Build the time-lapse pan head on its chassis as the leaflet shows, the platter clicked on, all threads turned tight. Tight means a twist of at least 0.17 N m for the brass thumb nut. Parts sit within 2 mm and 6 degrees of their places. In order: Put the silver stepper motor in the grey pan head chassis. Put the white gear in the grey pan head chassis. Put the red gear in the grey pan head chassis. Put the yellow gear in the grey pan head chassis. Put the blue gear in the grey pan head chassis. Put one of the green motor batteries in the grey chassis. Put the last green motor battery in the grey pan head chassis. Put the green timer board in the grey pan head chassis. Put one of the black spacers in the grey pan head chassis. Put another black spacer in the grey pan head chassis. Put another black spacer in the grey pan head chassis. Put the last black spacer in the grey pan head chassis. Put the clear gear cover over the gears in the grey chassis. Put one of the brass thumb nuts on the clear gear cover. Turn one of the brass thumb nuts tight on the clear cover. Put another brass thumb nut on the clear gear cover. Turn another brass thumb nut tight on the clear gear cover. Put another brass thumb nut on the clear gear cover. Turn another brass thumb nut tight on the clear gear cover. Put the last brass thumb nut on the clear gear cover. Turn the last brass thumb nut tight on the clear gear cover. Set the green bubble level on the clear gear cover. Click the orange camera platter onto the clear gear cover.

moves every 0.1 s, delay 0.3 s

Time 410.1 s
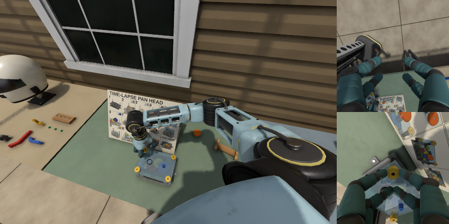C548 R472646314506599489588500547018t518483630i519517631m481507627r481495627e545585323 L374576211500600500410500543040t519528631i519472631m481472631r481527631e405553148 E470548

R490499501500571500500
R491499503500571500500
R492499504501571500500
R493500506501570500500e503516489
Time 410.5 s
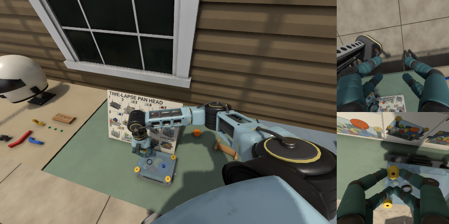C548 R468646313495599489591500458018t518484630i519518631m481507627r481495627e547589321 L374576211500600500410500543040t519528631i519472631m481472631r481527631e405553148 E470548

R495499507501570500500
R497499508501570500500
R498499508501571500500
R500499508501571500500
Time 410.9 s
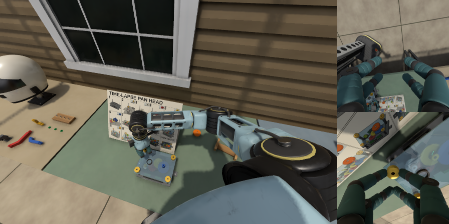C548 R466646316490599495541499409018t519483630i519517631m481507627r481495627e548593318 L374576211500600500410500543040t519528631i519472631m481472631r481527631e405553148 E470548

R502499508501571500500
R504499507501569500500
R505499506501561500500
R504499504502549500500
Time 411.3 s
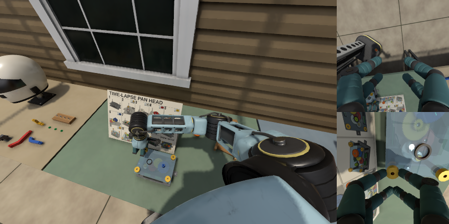C548 R466646319490599504461500408018t519483630i519516630m481507627r481495627e547598314 L374576211500600500410500543040t519528631i519472631m481472631r481527631e405553149 E470548

R503499502501531500500
hold
hold
hold
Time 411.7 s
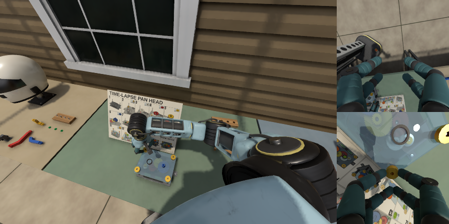C548 R467646321494599510412500452018t519482630i519516630m481507627r481495627e546602310 L374576211500600500410500543040t519528631i519472631m481472631r481527631e405553149 E470548

hold
R498500499501487500500t500509498i500487495m500495498r500505498
R496500498500473501500t500503499i500495498m500498499r500502499
R494500496500455501500t500499500i500501500m500501500r500499500
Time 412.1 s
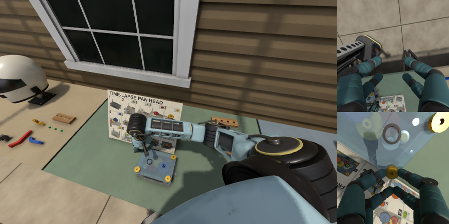C548 R468646321495599510408500460018t518482630i519516630m481507627r481495627e546603310 L374576211500600500410500543040t519528631i519472631m481472631r481527631e405553149 E470548

R494500494500441501500t500497500i500504500m500503500r500497500
R495500493500433501500i500504500m500504500r500496500
R497500491500430501500t500498499i500503500m500503500r500497500
R500499490499429501500
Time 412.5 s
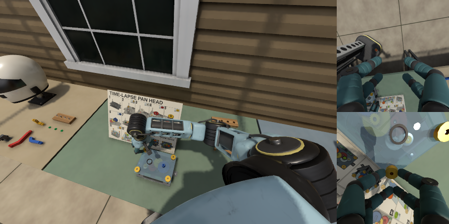C548 R466647320491599508433500426022t519479631i519517630m481508627r481493627e547600313 L374576211500600500410500543040t519528631i519472631m481472631r481527631e405553149 E470548

R502499489499429501500t500501500i500502500m500507502r500491502
R504499490499429500500t500501501i500503501m500509503r500490503
R505499491500430501500m500509503r500490503
R506499492500430501500m500507502r500493502
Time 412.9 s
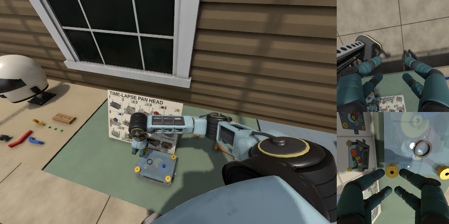C548 R465647317488599500499500400026t519477630i519520630m481511627r481490627e548595317 L374576211500600500410500543040t519528631i519472631m481472631r481527631e405553149 E470548

R508499493499429501500t500499500
R510499495499429500500r500497501
R511499496499429500500
R511499498499430501500
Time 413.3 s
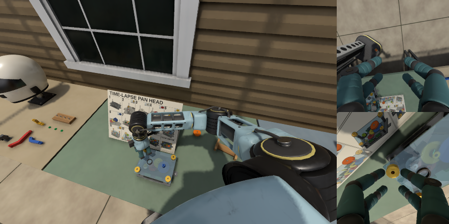C548 R466647314492599492572500431028t519478631i519522631m481520630r481480630e547590320 L374576211500600500410500543040t519528631i519472631m481472631r481527631e405553149 E470548

R511499500499430501500
R511499503500429501500
R510499505500429500500
R509500506500429500500
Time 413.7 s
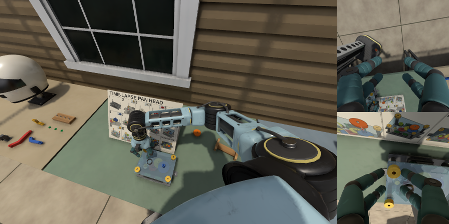C548 R470647313502599488599500516029t519477631i519522631m481522630r481478631e545586323 L374576211500600500410500543040t519528631i519472631m481472631r481527631e405553149 E470548

R508500507499430500500
R506499508499430500500
R504499510499429500500
R502499510500429501500
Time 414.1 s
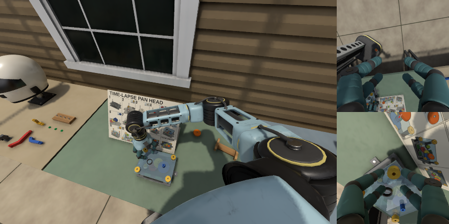C548 R473647314509599493564500577029t519477631i519523631m481522630r481478631e543581325 L374576211500600500410500543040t519528631i519472631m481472631r481527631e405553149 E470548

R500500510500431501500t500504500i500494500m500496501r500505500
R499499508500440500500
R499499506500454500500t500504500
R501499502500482500500t500501499i500498499m500499499r500501499
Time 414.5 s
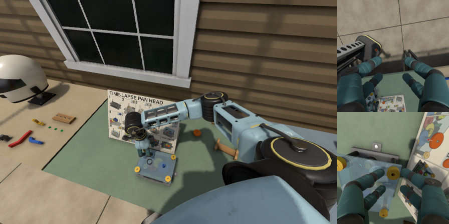C548 R474647318512599502487500599029t519477631i519522631m481522631r481478631e542577327 L374576211500600500410500543040t519528631i519472631m481472631r481527631e406553149 E470548

R502499499500511500500t500504498i500492497m500493497r500507497
R503500495500538500500t500509497i500485494m500486494r500513495
R503500492500556500500t500512496i500482492m500483493r500517493
R502499490500566500500
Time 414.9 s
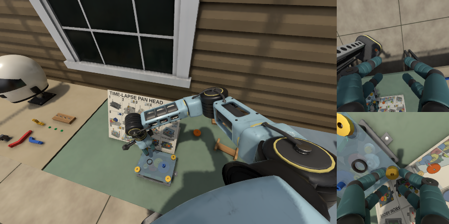C548 R473646320510599507448500586021t519480630i519517631m481517630r481483630e542575327 L374576211500600500410500543040t519528631i519472631m481472631r481527631e406553149 E470548

R501499489500569500500t500513496i500482493m500492497r500508497
R499499489500570500500i500481492
R497499489500571500500e505516493
R495500490500571499500t500511496
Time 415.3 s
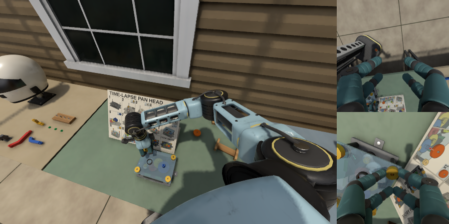C548 R474647317512599498515500599018t519482630i519516631m481506626r481494626e542579326 L374576211500600500410500543040t519528631i519472631m481472631r481527631e405553148 E470548

R493500492500571499500
R492500493501570500500
R491499495501570500500
R490499497501570500500
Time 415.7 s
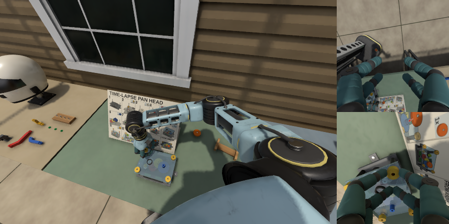C548 R472647314508599490577500564018t519483630i519517631m481506627r481494627e544584324 L374576211500600500410500543040t519528631i519472631m481472631r481527631e406553148 E470548

R490499499500571500500
R490499501500571500500
R491499502500570500500
R492499504501570500500
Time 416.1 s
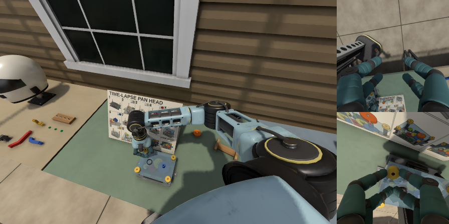C548 R469647313499599488599499488018t519483630i519517631m481506627r481494627e546588321 L374576211500600500410500543040t519528631i519472631m481472631r481527631e405553148 E470548

R493499506501570500500
R494499507501571500500
R496499508501571501500e500517488
R498499508501571500500
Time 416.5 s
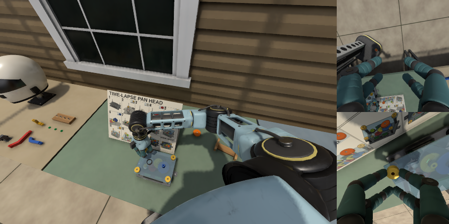C548 R466647315491599492559499419018t519483630i519517631m481506627r481494627e548592319 L374576211500600500410500543040t519528631i519472631m481472631r481527631e405553148 E470548

R500499508501571500500
R502499508501571500500
R504499507502569500500
R504499506502560500500
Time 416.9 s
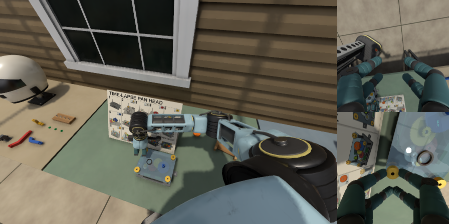C548 R465647318489599501481499402018t519483630i519516631m481506627r481494627e547597315 L374576211500600500410500543040t519528631i519472631m481472631r481527631e405553149 E470548

R504499504501549500500
R503499503501531500500
hold
hold
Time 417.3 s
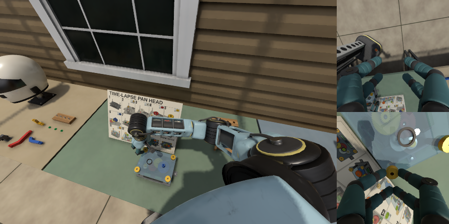C548 R467647321493599509419500442018t519482630i519515631m481506627r481494627e546601311 L374576211500600500410500543040t519528631i519472631m481472631r481527631e405553149 E470548

hold
hold
R498499499500487501500t500509497i500486495m500495498r500505498
R496500498500473501500t500503499i500495498m500498499r500502499
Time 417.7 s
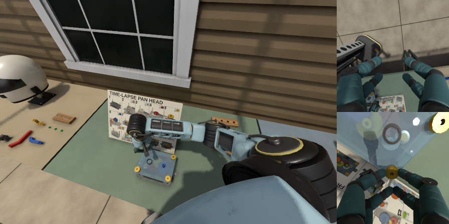C548 R468647321495599511409500460018t519481630i519515631m481506627r481494627e546602310 L374576211500600500410500543040t519528631i519472631m481472631r481527631e405553149 E470548

R495500496500455501500t500499500i500501500m500501500r500499500
R494500495500442500500t500497500i500504500m500503500r500497500
R495499493500433500500t500497500i500504500m500504500r500496500
R497499491499430501500i500503500
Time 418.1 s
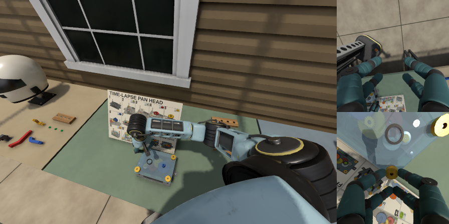C548 R467647321493599509421500439020t519480631i519516631m481507627r481493627e547601312 L374576211500600500410500543040t519528631i519472631m481472631r481527631e405553149 E470548

R500499490499429501500
R501499489499429501500t500501500i500503500m500508502r500492502
R504499490499429501500m500509503r500490503
R505499491499429501500m500510503r500490503
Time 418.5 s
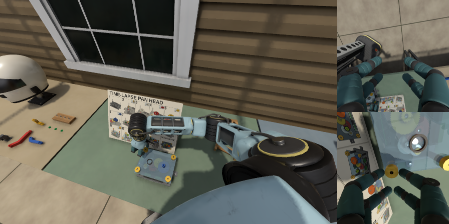C548 R465647318489599503478500402026t519477631i519519631m481510627r481490627e548596316 L374576211500600500410500543040t519528631i519472631m481472631r481527631e406553149 E470548

R507500492499430501500
R508500493500430501500t500499500i500501500r500496501
R510499495500430501500m500503501r500498501
R511499496500429500500
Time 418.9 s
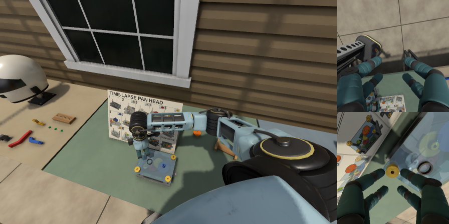C548 R466647314491599492565500424027t519478631i519522631m481520630r481480630e548591320 L374576211500600500410500543040t519528631i519472631m481472631r481527631e405553149 E470548

R511499499499429500500r500499501
R511499500499429500500
R511499502499429501500
R510499504499429501500
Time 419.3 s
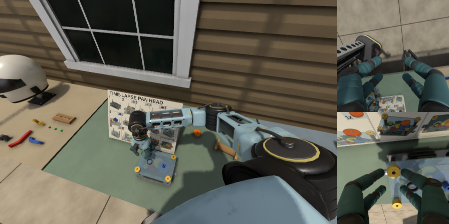C548 R469647313500599488600500496029t519477631i519522631m481522631r481478631e546586323 L374576211500600500410500543040t519528631i519472631m481472631r481527631e405553149 E470548

R509499506500430501500
R508500507500430500500
R506500508500430500500
R504499510499429500500
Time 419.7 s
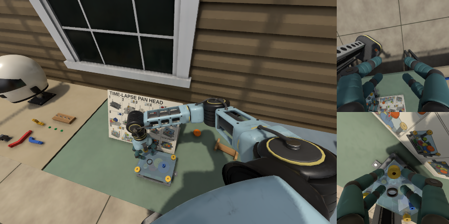C548 R472647314508599491571500570029t519477631i519523631m481522631r481478631e544582325 L374576211500600500410500543040t519528631i519472631m481472631r481527631e405553149 E470548

R502499510499429500500
R500499510499431500500t500504500i500496500m500495500r500506499
R499499508500440500500
R499499506500454500500i500496500
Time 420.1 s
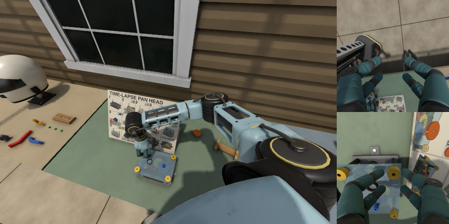C548 R474647317512599499507500600029t519477631i519523631m481522631r481478631e542578326 L374576211500600500410500543040t519528631i519472631m481472631r481527631e406553149 E470548

R500500502500482500500t500499500i500496500m500495500r500504500
R502500499500511500500i500496500
R503500495500539500500t500502499i500497499m500497499r500502499
R504499491500557500500t500510497i500488495m500488495r500512495
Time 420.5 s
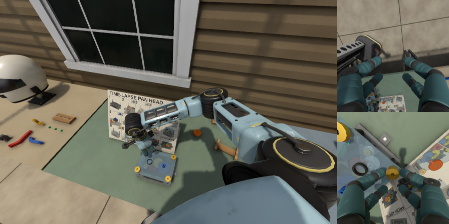C548 R473647320510599507445500584022t519480631i519519631m481518631r481483631e541575327 L374576211500600500410500543040t519528631i519472631m481472631r481527631e405553149 E470548

R503499490501567500500t500516495i500479491m500480491r500520491
R502500489501571500500t500515494i500476488m500479489r500521489
R500500489501572500500t500514495i500474488r500515493
R498499489500573500500i500474487m500486493r500514493
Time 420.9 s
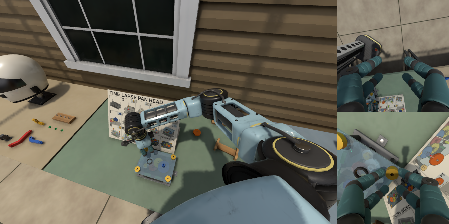C548 R474647318512599501485500599018t519483630i519517630m481510629r481489629e542577326 L374576211500600500410500543040t519528631i519472631m481472631r481527631e406553149 E470548

R496499490500573500500
R494499491500573500500i500475488e506516492
R493499492500572500500
R492499493500572500500
